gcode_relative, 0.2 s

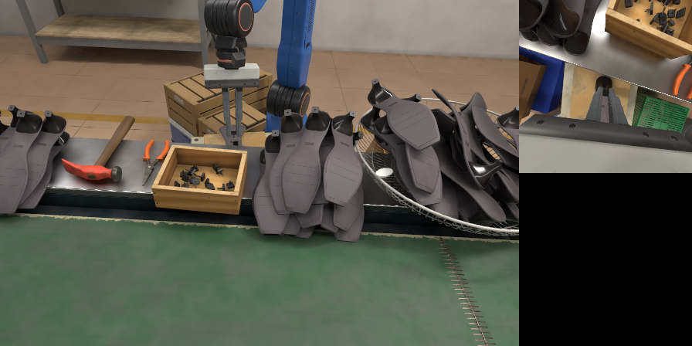R 486 -517 115, 18 -13 -98, -58 -82 0, 14. Camera 1079 -983 633, -54 52 -66, 67 74 3

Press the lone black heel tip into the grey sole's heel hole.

G91 G1 X2.2 Y1.9 Z-2.2 A0.1 B-0.1 C0.3 S0.1
